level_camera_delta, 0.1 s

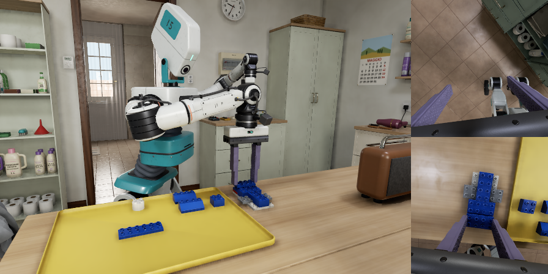R 122 268 739, 0 100 0, -94 0 -34, 57. L 232 98 1343, 0 100 -1, -17 -1 -99, 128. Base. Camera 315, 0 18 98, 100 -1 0

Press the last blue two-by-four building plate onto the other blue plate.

R500502500500500500490 B500500500
